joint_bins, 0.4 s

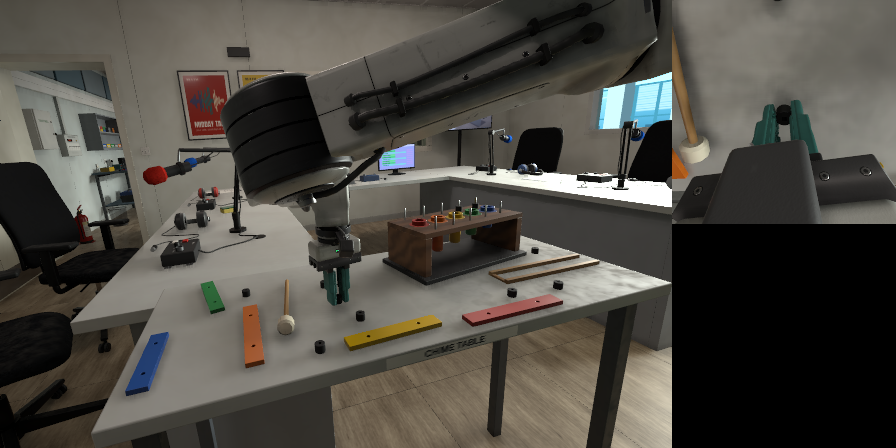R joints -57 76 105 91 -76 -76 -25, 790 61 27, 0 0 -100, -21 -98 0, 17. Torso joints 440. Base. Camera 297 429 340, 77 -59 -25, -62 -78 -6

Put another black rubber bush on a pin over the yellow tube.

150 144 114 142 113 113 98 0 127 128 128 128
